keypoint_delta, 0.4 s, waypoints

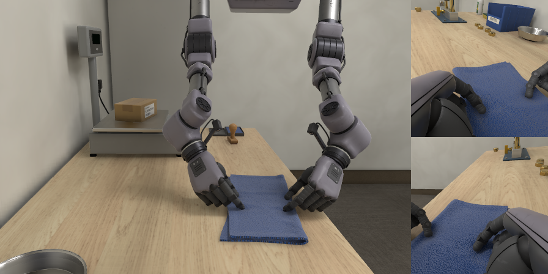R 79 352 707, 64 77 8, 2 9 -100, 28, tips 16 17 124, 23 75 125, 5 44 75, -11 40 66, -27 37 59. L 207 352 700, -62 77 18, 18 -9 98, 27, tips 16 -17 125, 23 -76 126, 5 -43 75, -11 -40 66, -27 -37 60. Base. Camera 367, 1 27 96, 100 -2 0

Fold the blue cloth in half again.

R502502501500501496500499508t500505500i500496500m500501500r500501499l500501500 L500502500499501495501499505t500496500i500505500m500499500r500499500l500500500 B500500500
